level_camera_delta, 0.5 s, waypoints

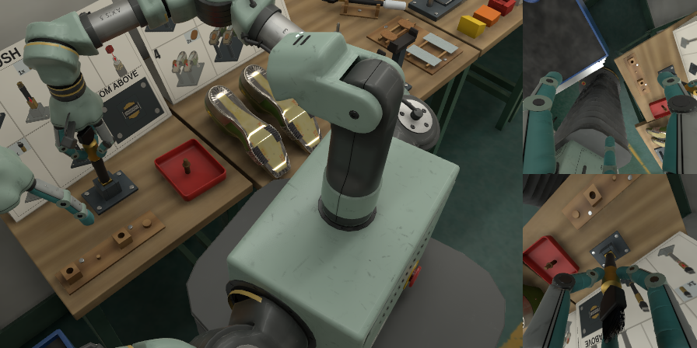R -334 749 664, 0 100 0, -92 0 40, 21, tips 0 -17 146, 17 9 146, -16 10 146. L -324 587 376, 1 100 0, -68 0 73, 142, tips 0 82 147, 71 -41 147, -71 -41 146. Base. Camera 895, -1 78 62, 100 1 0

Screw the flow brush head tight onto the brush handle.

R500500501500602501486t500507498i491497496m507495497 L499499499500500501500t500501500i500500499m500500500
